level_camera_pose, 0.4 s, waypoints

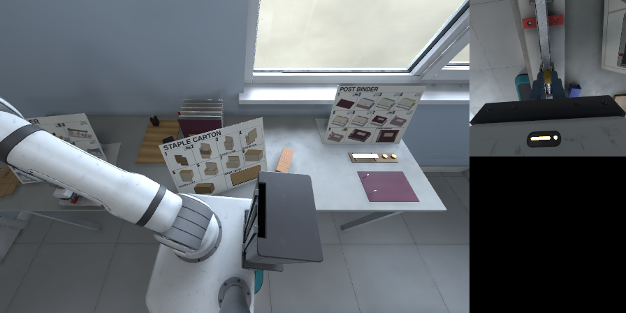R -628 724 269, 0 100 0, 2 0 100, 12. Base. Head -85 58. Camera 793, 0 85 53, 100 0 0
R343681317500600500502500600012 B500500500 E500500

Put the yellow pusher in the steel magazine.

R343681317500600500502500600026
